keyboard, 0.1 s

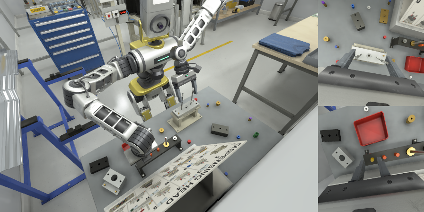R -100 589 272, -15 97 21, 82 0 57, 36. L 119 520 549, 24 91 -35, -82 0 -57, 88. Base. Camera 714, -3 73 68, 100 5 0

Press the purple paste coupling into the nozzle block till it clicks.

L> d1 r18 s1 q1
